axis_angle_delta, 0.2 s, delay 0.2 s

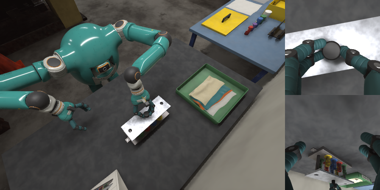R 405 -264 143, 22 31 -93, -82 57 0, 91, tips 0 -55 146, 12 54 147, -12 54 147. L 596 -7 147, 41 -7 -91, -20 -98 -2, 21, tips 0 19 145, 12 -18 146, -12 -20 147. Base. Camera 810 -165 777, -42 30 -86, 64 77 -5

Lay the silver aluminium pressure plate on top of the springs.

right position: 0.0 0.0 0.0; gripper: 9.2; thumb: 0.0 0.0 0.0; index: 0.0 0.0 0.0; middle: 0.0 0.0 0.0
left position: -0.1 -0.1 -0.7; rotation: 0.48 -0.58 -0.66 0.1; gripper: 0.6; thumb: 0.0 -2.9 -1.5; index: 0.0 2.2 -1.0; middle: 0.0 2.4 -1.0
base: 0.0 0.0 0.0
